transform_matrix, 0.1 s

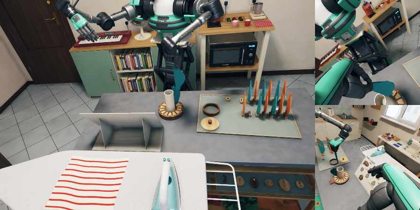R 533 -213 1339, -34 26 -90, 59 81 1, 96, tips 15 -12 123, 21 106 124, 4 106 125, -13 107 122, -28 104 102. L 427 237 1132, -6 -1 -100, 93 37 -6, 0, tips 15 -41 124, 16 -55 126, 6 -44 66, -10 -41 59, -21 -40 54. Base. Camera 1414 710 1764, -65 -42 -63, -45 88 -13
right matrix: -0.732 0.590 -0.339 0.533 0.531 0.807 0.259 -0.213 0.426 0.009 -0.904 1.339; gripper: 0.096; thumb: 0.015 -0.012 0.123; index: 0.021 0.106 0.124; middle: 0.004 0.106 0.125; ring: -0.013 0.107 0.122; little: -0.028 0.104 0.102
left matrix: -0.368 0.928 -0.058 0.427 0.930 0.368 -0.006 0.237 0.016 -0.056 -0.998 1.132; gripper: 0.000; thumb: 0.015 -0.041 0.124; index: 0.016 -0.055 0.126; middle: 0.006 -0.044 0.066; ring: -0.010 -0.041 0.059; little: -0.021 -0.040 0.054
base: 0.000 0.000 0.000

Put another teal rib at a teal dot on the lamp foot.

right matrix: -0.732 0.590 -0.339 0.533 0.531 0.807 0.258 -0.213 0.426 0.009 -0.904 1.339
left matrix: -0.392 0.918 -0.060 0.427 0.920 0.392 -0.015 0.235 0.010 -0.062 -0.998 1.097; thumb: 0.017 -0.047 0.122; index: 0.017 -0.049 0.124; ring: -0.010 -0.042 0.059; little: -0.020 -0.040 0.054
